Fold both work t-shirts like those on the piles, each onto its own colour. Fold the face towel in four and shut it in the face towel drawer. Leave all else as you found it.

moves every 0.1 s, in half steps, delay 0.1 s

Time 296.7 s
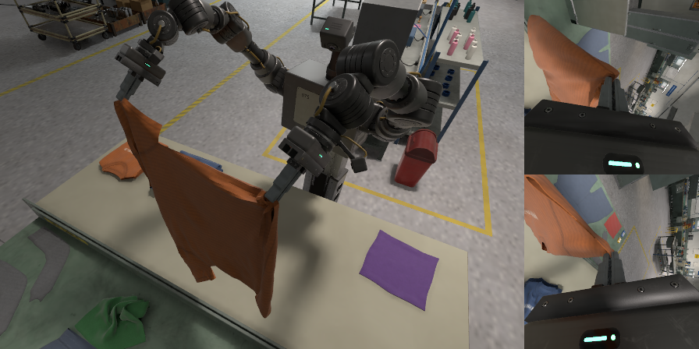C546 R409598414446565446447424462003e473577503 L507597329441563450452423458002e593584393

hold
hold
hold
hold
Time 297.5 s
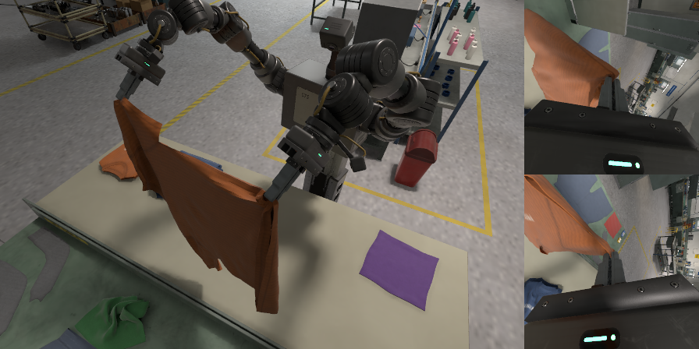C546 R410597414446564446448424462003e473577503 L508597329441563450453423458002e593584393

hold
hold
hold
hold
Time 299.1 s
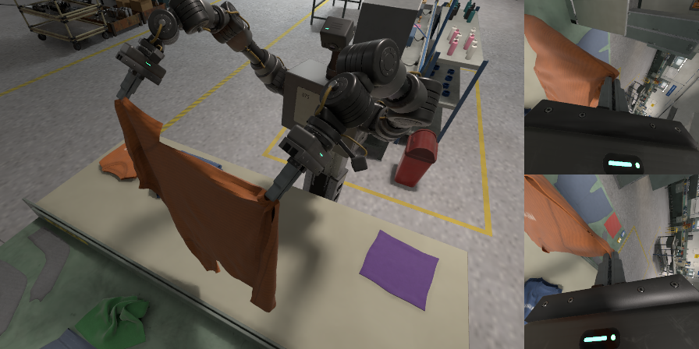C546 R410597414446564446448424462003e473577503 L508597329441563450453422458002e593584393

hold
hold
hold
hold
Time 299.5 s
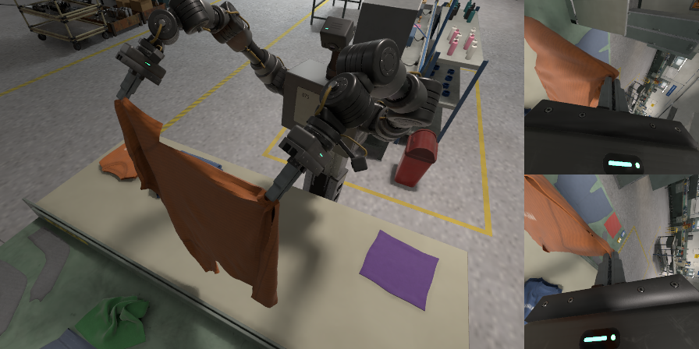C546 R410597414446564446448424462003e473577503 L508597329441563450453423458002e593584393

hold
hold
hold
hold
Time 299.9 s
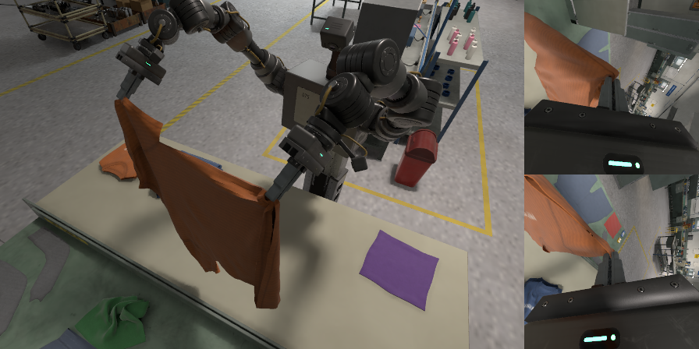C546 R410597414446564446448424462003e473577503 L508597329441563450453423458002e593584393

hold
hold
hold
hold
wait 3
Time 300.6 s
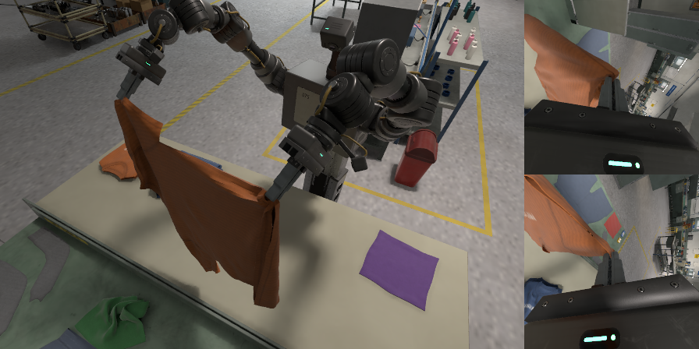C546 R410597414446564446448424462003e473577503 L508597329441563450453423458002e593584393

hold
hold
hold
hold
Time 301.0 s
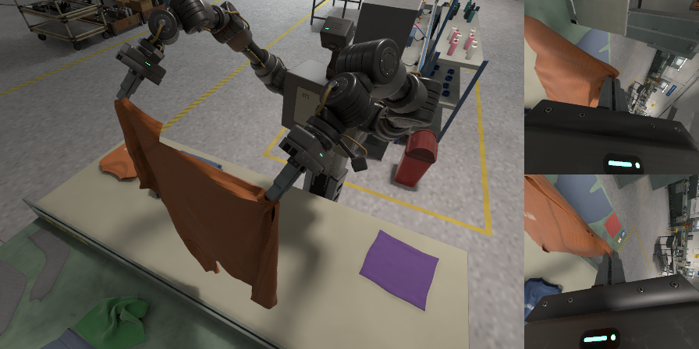C546 R410597414446564446448424462003e473577503 L508597329441563450453423458002e593584393

hold
hold
hold
hold
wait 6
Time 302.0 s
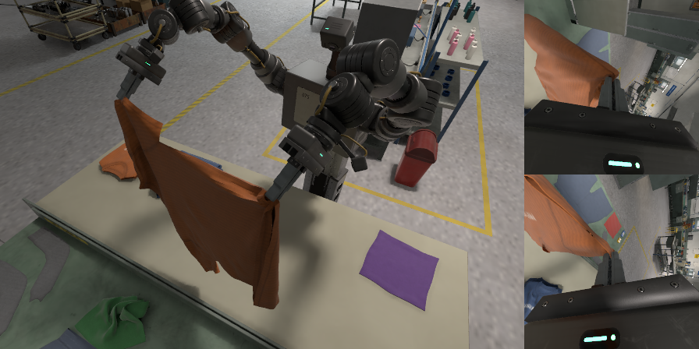C546 R410597414446564446448424462003e473577503 L508597329441563450453423458002e593584393

hold
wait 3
R501510502 L503512501
R504524502e476510515 L504528502
R506542506 L507548503
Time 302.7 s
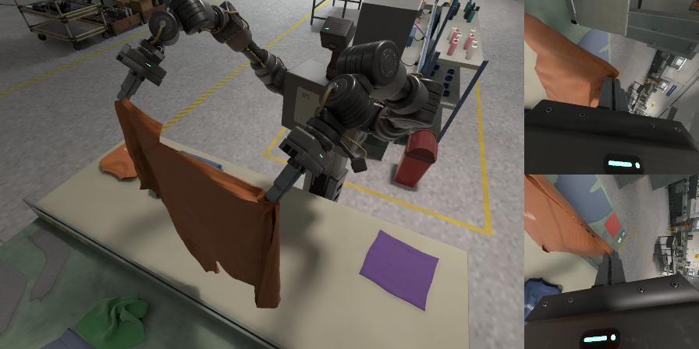C546 R410599414445564446448424462003e471577504 L508599329441563450453422458002e596585391

R509554511 L509560506
R514558519502500499500 L516562514503500498500
R523556528503500498500 L522558524507500496500
R530552536506500494500 L530550536507502493500e539512483
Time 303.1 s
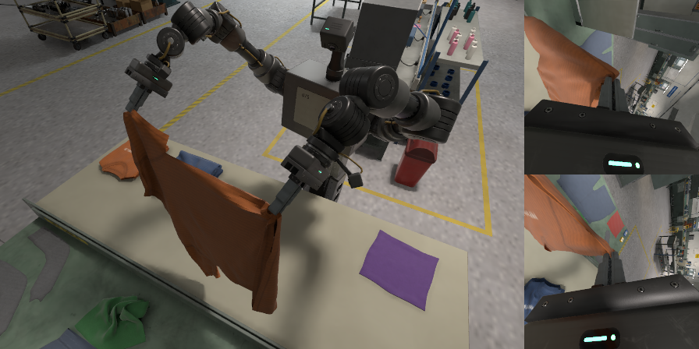C546 R414612418446566447447425461003e464579512 L512613332442565451451424456002e604591383

R534546540509500492500 L533548541509502492500e542500492
R535546542511500491500 L537546543509502492500e541494498
R534546540511500491500 L537546540511500491500e536492501
R534548540511500491500 L536548539511500491500e532496499
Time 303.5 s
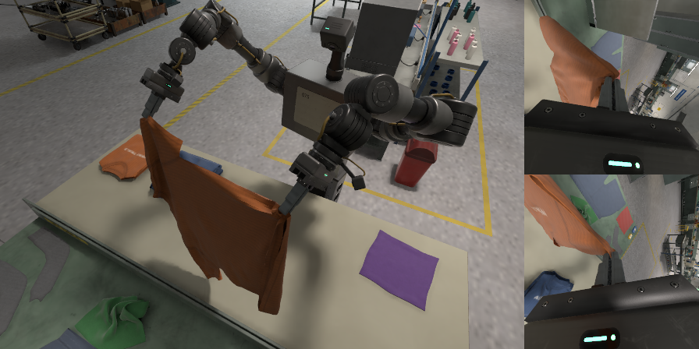C546 R421621426450572452443431456003e460579518 L519622341446571456447430452002e613591382

R534544540511500488500e496494524 L535544537512502490500e530494503
R534544543511500488500 L534544540511502488500e529492505
R535540544512502490500 L537540543511502488500e527494505
R537540548512502490500 L539540547512500490500e523500500
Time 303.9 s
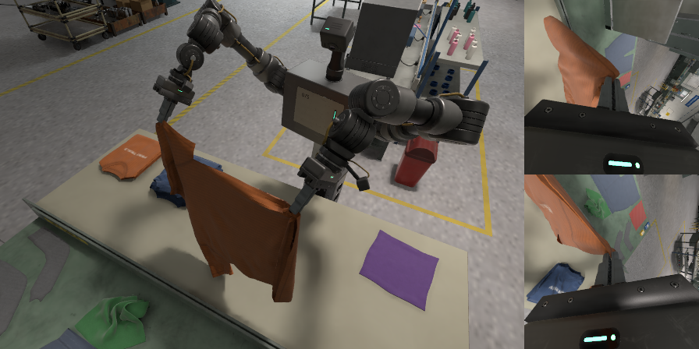C546 R428630434455579458438439451003e459579524 L526631349450578462442438448002e619589383

R539542547512500490500 L538538545512500490500e524498501
R538544545511500488500 L539540544511502488500e525492506
R537544543511500488500 L538540542513502487500e522494505
R535544544514502489500 L539542544514502489500e522502501
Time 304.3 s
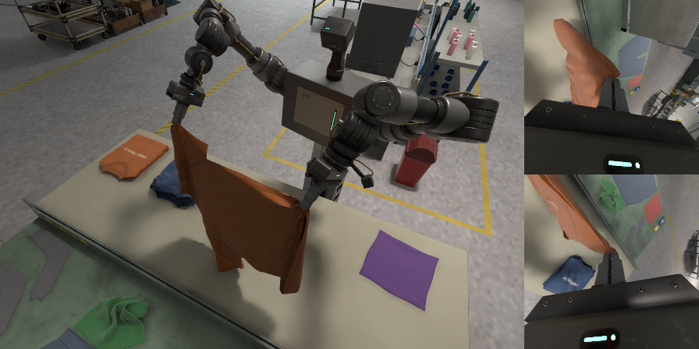C546 R434638442460584464434446447003e457579528 L533638356456584468438446444002e624589383

R537542543514500489500e501498513 L538540545514500489500e521498503
R538542542514500489500e501496513 L539542544511500488500e520492506
R539542544511500488500 L539542544513502487500e517496504
R535544541511502488500 L535542541514502489500e515506498
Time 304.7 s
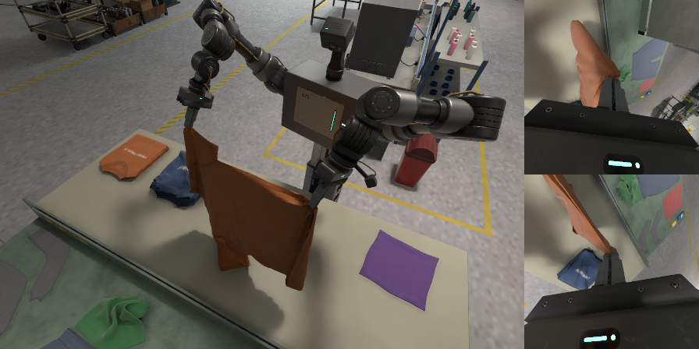C546 R442647451466590472431456443003e457579530 L540647365462589476434455440002e628589384

R534546543514502489500 L534544540514502489500
R533546538514500489500 L532544539513502487500
R535546537514500489500 L533544538513502487500
R534544540513500487500 L535546542514500489500
